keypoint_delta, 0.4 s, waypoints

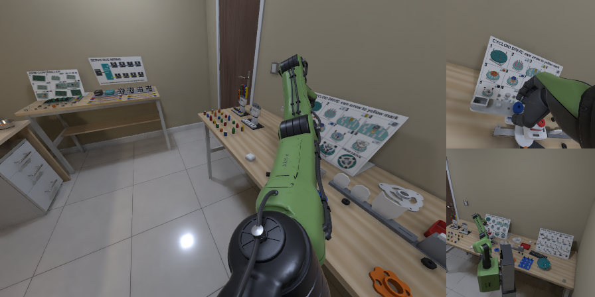R 356 258 675, 1 99 14, 99 -3 12, 33, tips 15 23 124, 24 71 126, 6 70 126, -10 40 63. Base. Head -60 35. Camera 499, 0 57 82, 100 0 0

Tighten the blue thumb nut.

R502498518498501447494505488t500500500i500500500m501501500r500500503 B500500500 E500500
